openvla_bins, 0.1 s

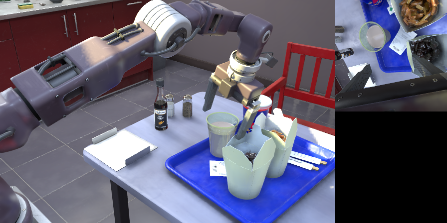R 146 21 856, -16 74 66, 63 59 -51, 110. Camera 597, -1 -89 -46

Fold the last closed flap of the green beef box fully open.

127 128 129 128 128 128 255
